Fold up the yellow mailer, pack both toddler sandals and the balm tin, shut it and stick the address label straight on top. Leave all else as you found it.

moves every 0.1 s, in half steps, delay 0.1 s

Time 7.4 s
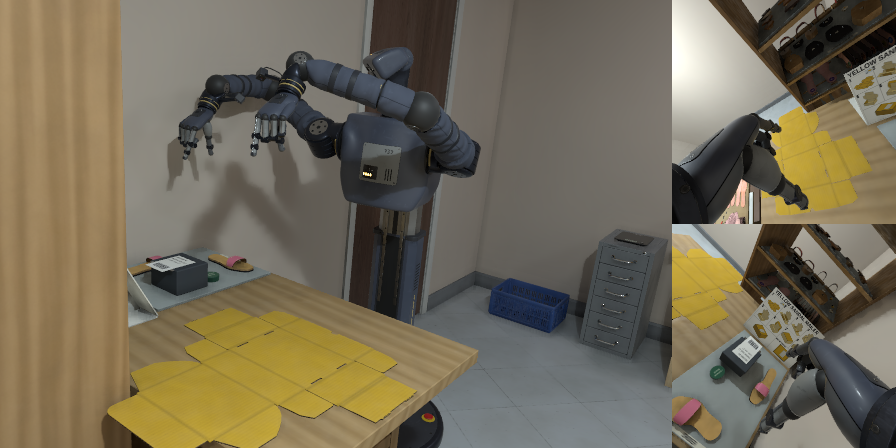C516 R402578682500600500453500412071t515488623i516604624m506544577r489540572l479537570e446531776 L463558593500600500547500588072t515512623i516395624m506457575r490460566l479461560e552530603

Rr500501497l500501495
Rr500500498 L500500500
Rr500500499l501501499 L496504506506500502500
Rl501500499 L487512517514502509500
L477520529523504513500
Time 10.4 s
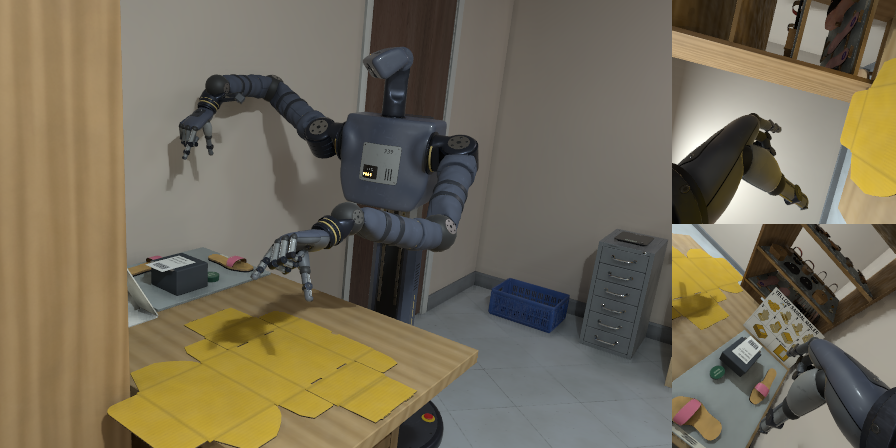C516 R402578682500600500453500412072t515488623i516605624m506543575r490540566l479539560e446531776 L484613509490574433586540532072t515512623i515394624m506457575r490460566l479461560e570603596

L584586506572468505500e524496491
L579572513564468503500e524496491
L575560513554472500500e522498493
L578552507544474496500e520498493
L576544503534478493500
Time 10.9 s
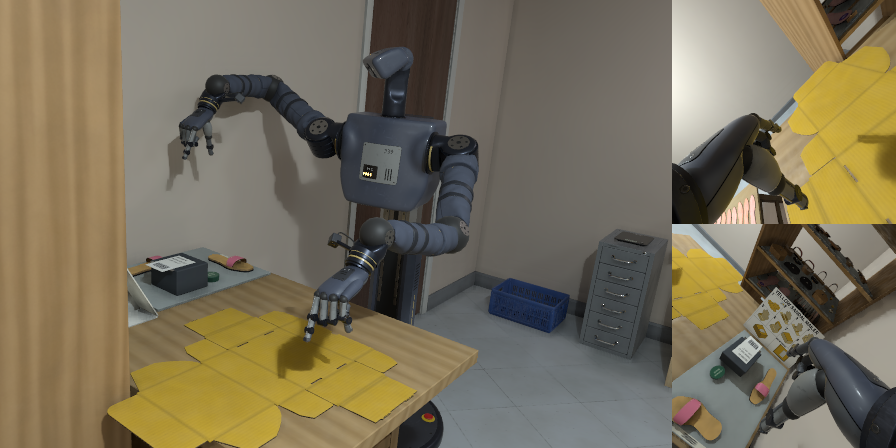C516 R402578682500600500453500412072t515488623i516605624m506543575r490540566l479539560e446531776 L505634513498599483570513570072t515512623i515394624m506457575r490460566l479461560e578603594

L568538499526482491500
L556528498520486491500
L538516500512490495500
L518508501
L506504500502500498500
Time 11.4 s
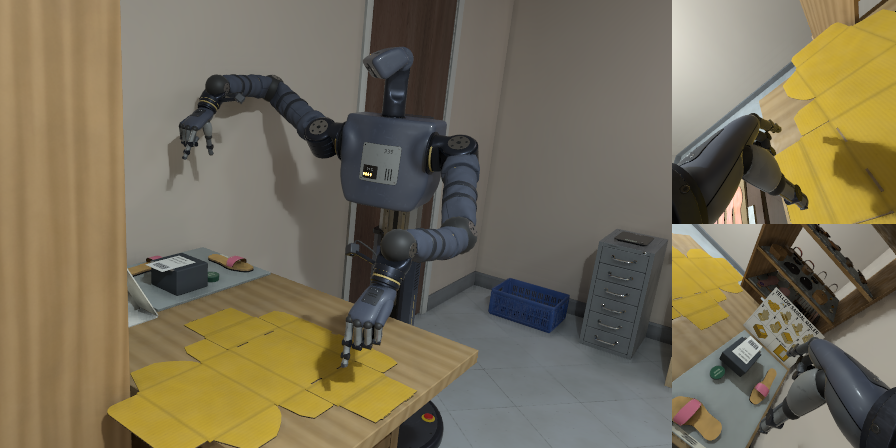C516 R402578682500600500453500412072t515488623i516605624m506543575r490540566l479539560e446531776 L522644515505600507557491581072t515512623i515394624m506457575r490460566l479461560e582603593

hold
hold
hold
hold
R498502498
R496506494
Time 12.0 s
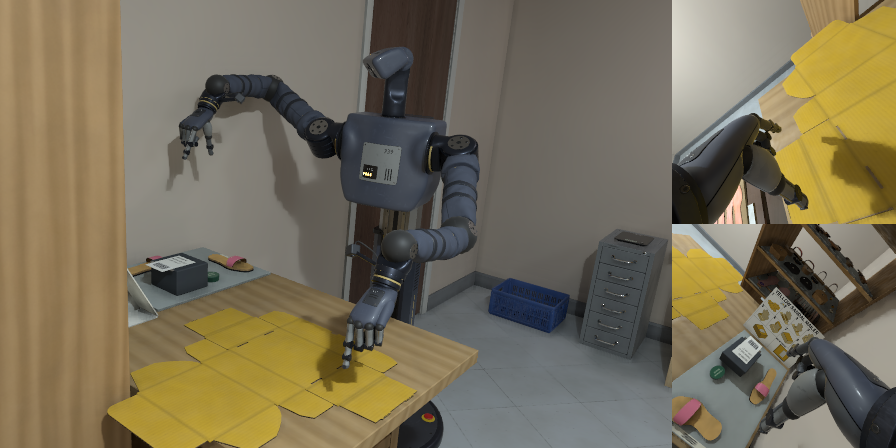C516 R402578682500600500453500412072t515488623i516605624m506543575r490540566l479539560e446531776 L522644515506600508558490581072t515512623i515394624m506457575r490460566l479461560e582602593

R492510490e482516493
R487514485500498498500e474526491
R483520481e469530487
R481526475e463536482
R479530469500498500500e459542478
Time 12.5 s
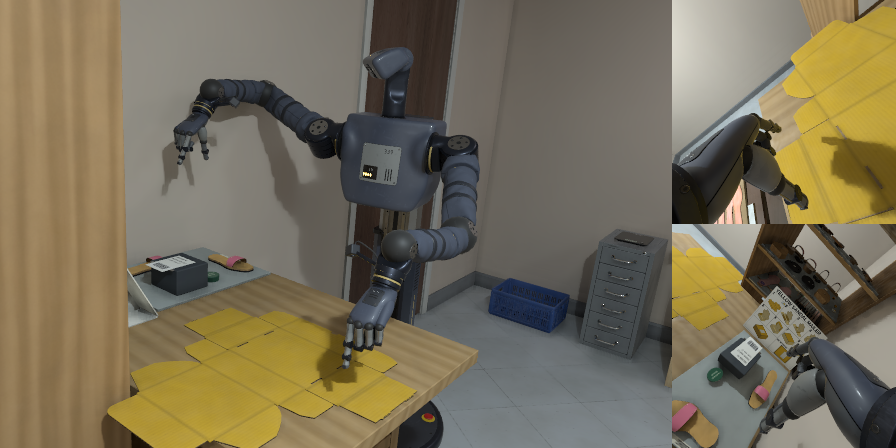C516 R399582678501600500454501411072t515488623i516605624m506543575r490540566l479539560e441536774 L522644515506600508558490581072t515512623i515394624m506457575r490460566l479461560e582603593

R478534463500498498500e455546470
R476540455500498498500e452554464
R478546449e452562460
R480550443500498498500e454562454
R483554435e454566444
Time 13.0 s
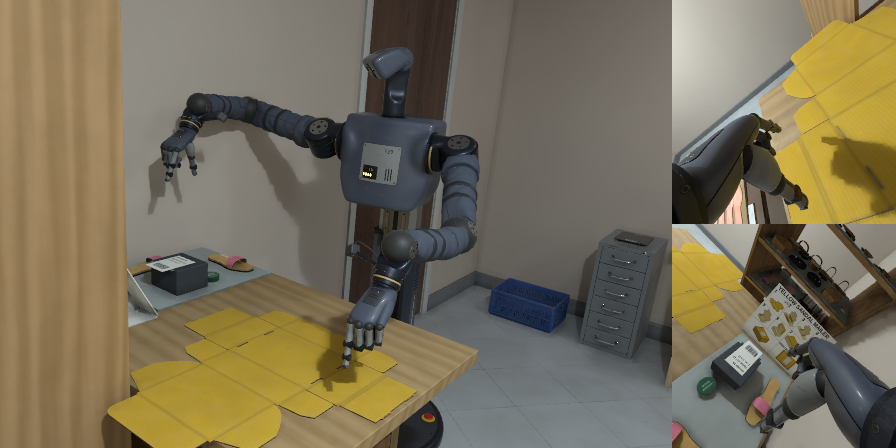C516 R393594666503600500456502410072t515488623i516606624m506543575r490540566l479539560e428550765 L522644515506600508558490581072t515512623i515394624m506457575r490460566l479461560e582602593

R487558429500500498500
R493562424
R500564418502500498500
R508564414
R518564409502502498500
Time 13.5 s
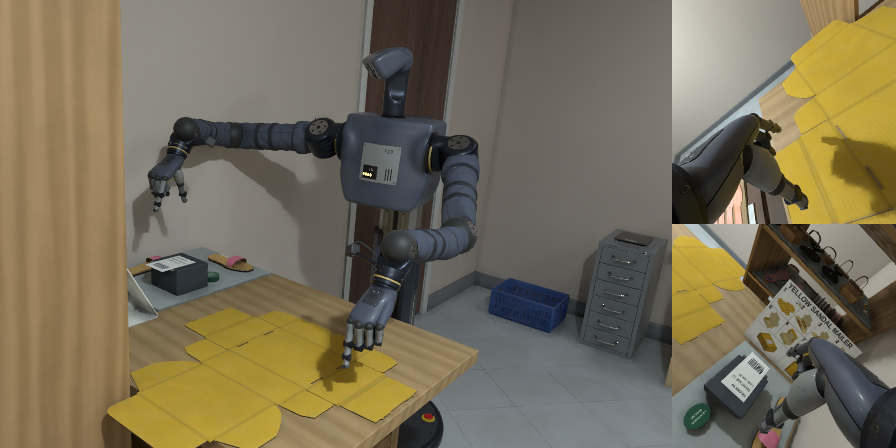C516 R391611645507600502456504410072t515488623i516606624m506543575r490540566l479539560e417571746 L522644515506600508558490581072t515512623i515394624m506457575r490460566l479461560e582603593

R526562407
R534560407504500500500
R542558408504500500500e510564406
R550554408504502500500e518564407
R556550412e524556409
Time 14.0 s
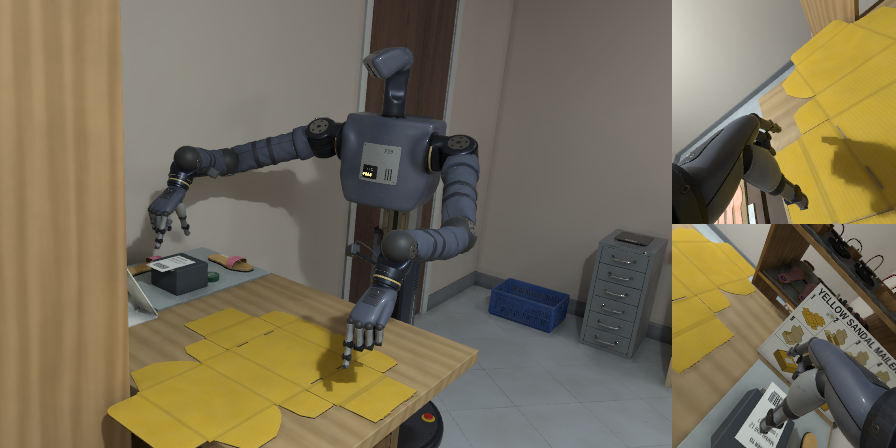C516 R399626622508600504456508411072t515488623i516606624m506543575r490540566l479539560e416590720 L522644515506600508558490581072t515512623i515394624m506457575r490460566l479461560e582602593

R560544417504500500500e530548415
R563538423e534542417
R565532427502500502500e537538426
R565528435502502502500e539532432
R563522443502500502500e539526438
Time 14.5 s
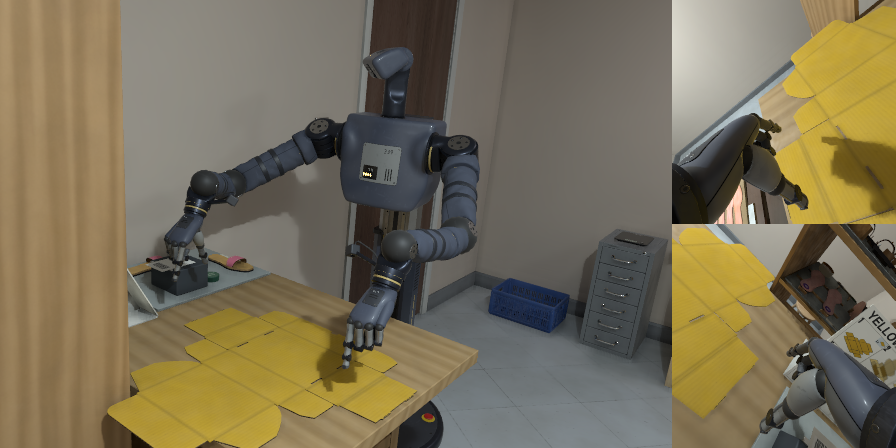C516 R418639597508599508455511411072t515488623i516606624m506543575r490540566l479539560e425603696 L522644515506600508558490581072t515512623i515394624m506457575r490460566l479461560e582603593

R558518450502500502500e536522446
R554514458502500502500e534516453
R548510464502500502500e532512461
R539506472e525510469
R529506479500500502500e519508477
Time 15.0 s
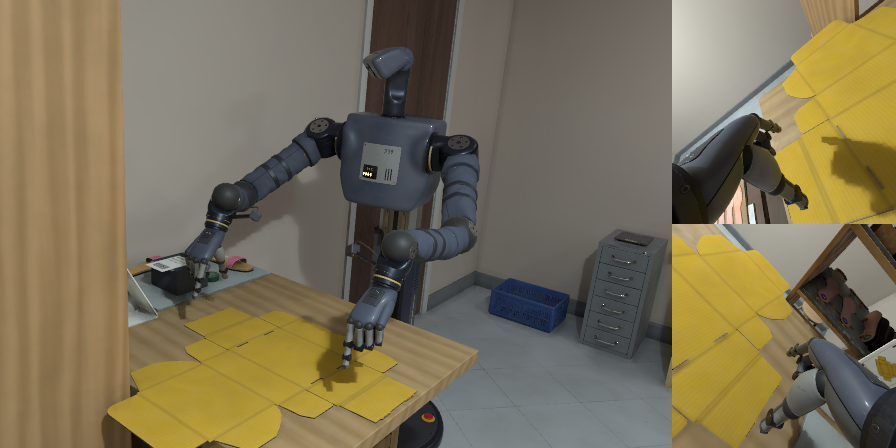C516 R432643585507599511455513412072t515488623i516606624m506543575r490540566l479539560e435608682 L522644514506600508558490581072t515512623i515394624m506457575r490460566l479461560e582602593

R519504487e513504487
R510500494e506502492 L500498500
hold
hold
hold
R500522500 L500522500
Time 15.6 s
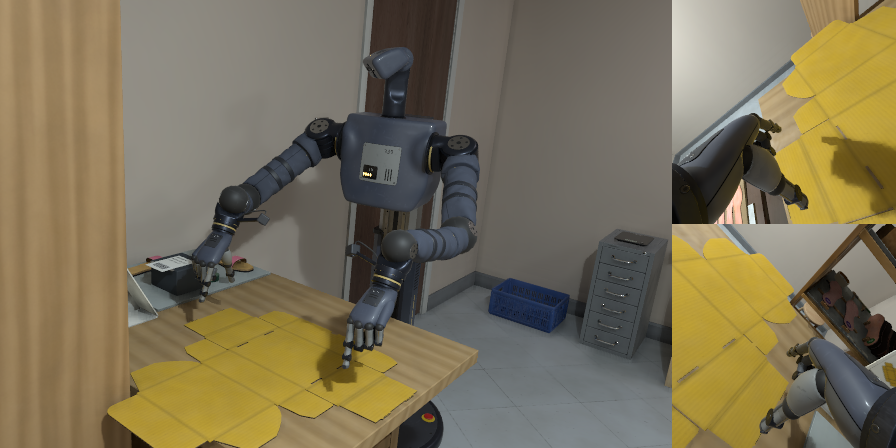C516 R436644583506599510454512412072t515488623i516606624m506543575r490540566l479539560e438610678 L522644515506600508558490581072t515512623i515394624m506457575r490460566l479461560e582602593

R498546500 L498544498
R496558496 L496558498
R494558492 L494560496
R494554490 L494554494
R496542490 L492540492
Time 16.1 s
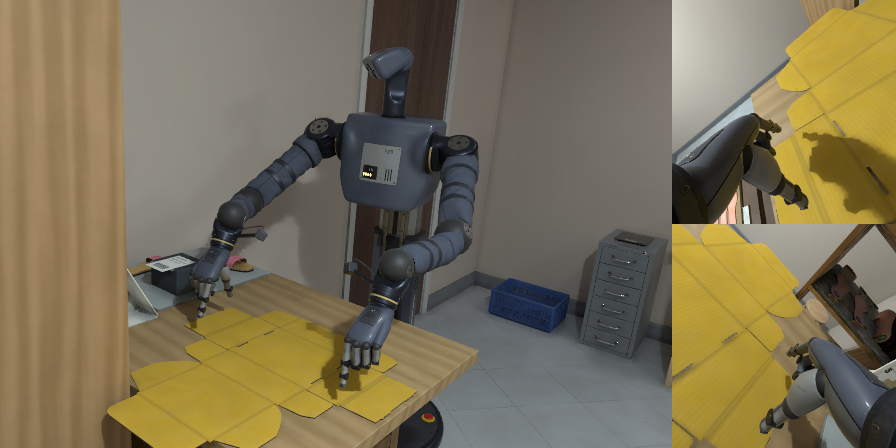C516 R435655582506599511455512412072t515488623i516606624m506543575r490540566l479539560e441613679 L522656514506599508558490581072t515512623i515394624m506457575r490460566l479461560e579604594

R496522494 L496520494
L498506500
R500500502
hold
R500502500 L500502498
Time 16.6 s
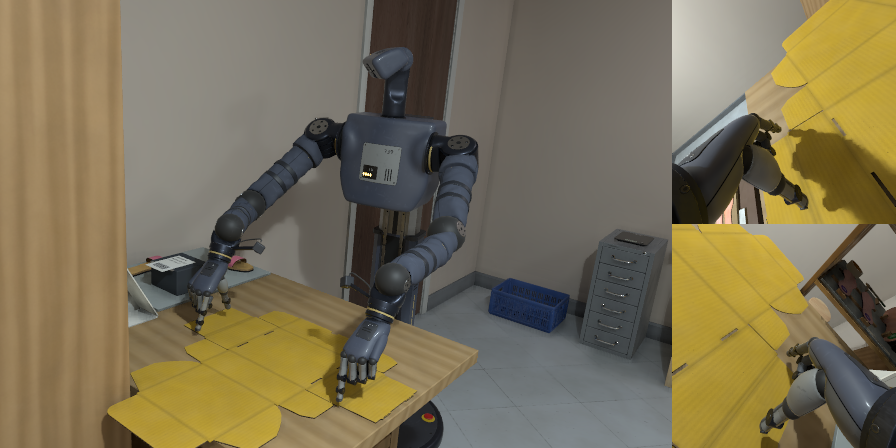C516 R434661580506599510455512412072t515488623i516606624m506543575r490540566l479539560e443614678 L520661513506600508558490581072t515512623i515394624m506457575r490460566l479461560e576603594

R494512498 L496514496498500502500
R492524496 L492526496496500502500
R496528498 L496530500
R502526504 L500526500
R504516506 L504516502
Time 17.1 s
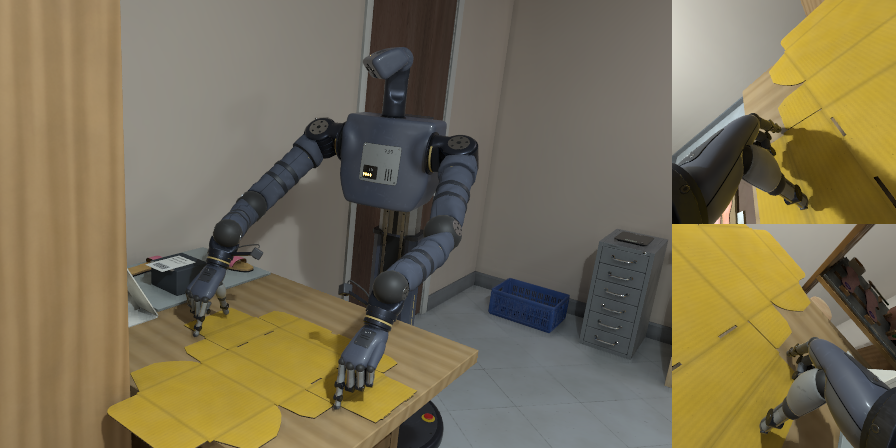C516 R433665580506599510455512412072t515488623i516606624m506543575r490540566l479539560e444615677 L520666512505600507558492581072t515512623i515394624m506457575r490460566l479461560e573603595

R506512510502500500500 L508514506
R507510512 L511514513
R509510518504498498500i500496502 L517514525502498498500
R513508525504496498500i500494502 L523512535504496498500i500504502
R517508529504496498500i500492503 L528510541504494498500i500507503
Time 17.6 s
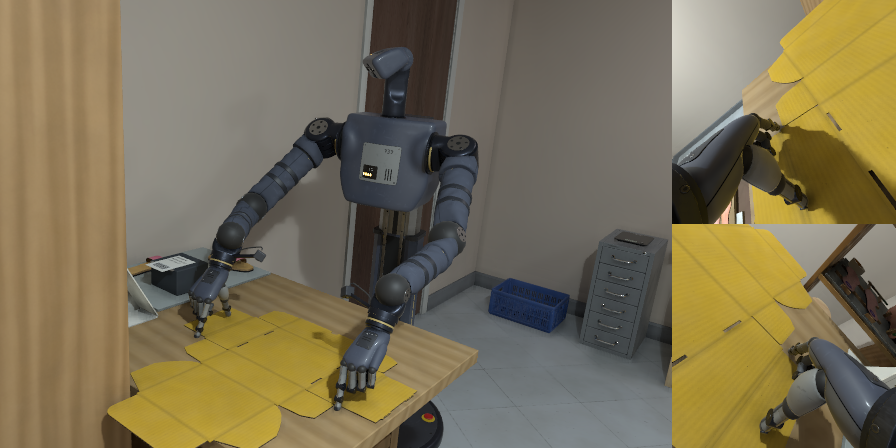C516 R434667582505599509455510411074t515488623i515610622m506543575r490540566l479539560e443617680 L520667514504600505558494581074t515512623i515390622m506457575r490460566l479461560e578608597

R517510531504496498500i501493503 L532510545504494498500i500508503
R517512533504494498500i501495502 L534508548504494498500i501508503
R516510537504494498500i501495502 L536508552504494496500i501509503
R520508539506494498500i501494502 L534510556504494496500
R520510537506494498500i501493503 L534510558504494498500i500508503
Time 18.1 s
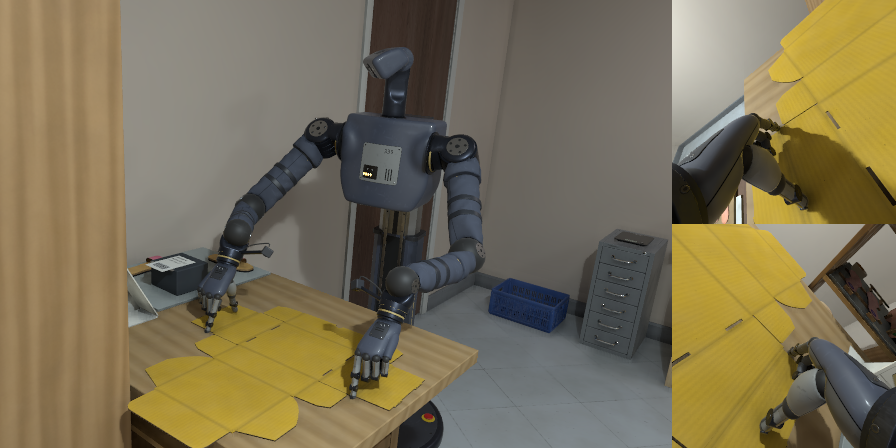C516 R439667590504600509459510409073t515488623i515608623m506543575r490540566l479539560e441620688 L529667526503600504553495585073t515512623i515392623m506457575r490460566l479461560e594620604

R523512535504494496500e489502528 L534510558506494498500i500508503
R521512533504494496500i502491503 L534510554506494496500i501509503
R519512531506494498500 L532510549504494496500i501509503
R519510531506494498500 L528510545
R517512531506494498500 L526510541506496496500
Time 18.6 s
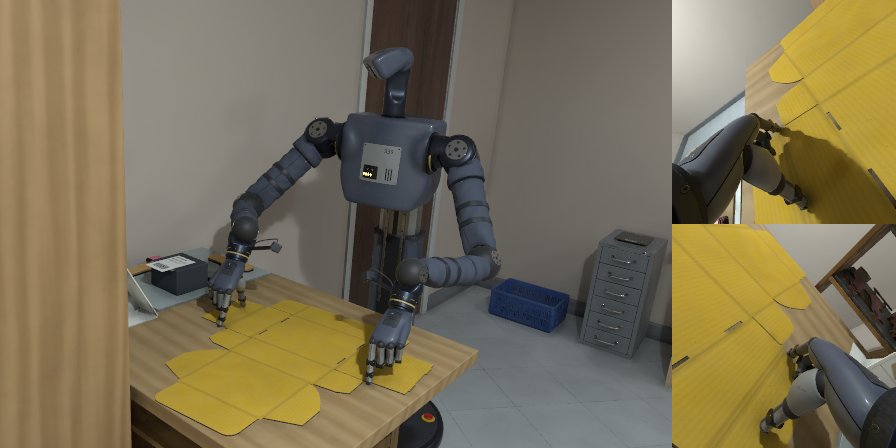C516 R444667598504600509464509407071t515488623i515604624m506543575r490540566l479539560e438621696 L537667541502600504548495588072t515512623i515394624m506457575r490460566l479461560e607627612

R513512527 L523510533506496496500
R511512521i501498501 L517508525
R504508508506498496500i501499500 L508508508504498498500
R496506498i501499500 L498506494
R496506496 Li500507502
